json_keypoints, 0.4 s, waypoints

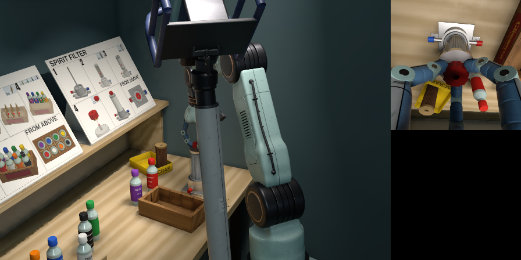R 465 -69 179, -1 1 -100, -15 99 1, 27, tips 0 -21 146, 19 10 146, -18 12 146. Base. Camera -851 728 871, 79 -47 -38, -52 -86 -1
{"arm": {"points": [465.5, -69.3, 299.3, 468.0, -91.8, 179.2, 461.1, -45.6, 179.5], "thumb": [0.0, -21.0, 145.7], "index": [18.7, 9.9, 146.2], "middle": [-18.4, 11.6, 145.6]}, "base": [0.0, 0.0, 0.000]}

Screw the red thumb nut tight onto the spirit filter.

{"arm": {"points": [465.3, -68.7, 299.8, 453.6, -80.1, 179.9, 475.0, -56.7, 179.8], "thumb": [0.0, -1.0, 135.4], "index": [-8.2, -4.9, 128.8], "middle": [4.7, -4.4, 130.6]}, "base": [-0.2, 0.4, -0.001]}
